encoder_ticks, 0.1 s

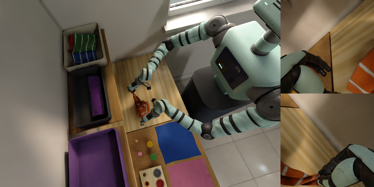R joints 46 35 -46 86 39 -71 71, 595 -154 95, 14 1 -99, 99 6 14, 0, tips 11 30 105, 17 41 105, 4 40 106. L joints 39 11 -42 79 18 -97 101, 553 74 51, 14 5 -99, -92 -35 -15, 46, tips 13 -10 105, 18 -68 105, 3 -69 105. Torso joints 300. Base. Camera 575 251 955, -4 -40 -92, -97 24 -7
2566,2446,1521,3026,2489,1244,2859,0,11,30,105,17,41,105,4,40,106,2497,2168,1570,2944,2248,949,3197,46,13,-10,105,18,-68,105,3,-69,105,300,0,0,2048

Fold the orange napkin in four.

2567,2445,1521,3024,2489,1245,2858,0,13,42,101,16,34,102,4,35,103,2471,2162,1589,2989,2276,904,3183,46,13,-9,105,18,-68,105,3,-69,105,300,0,0,2048
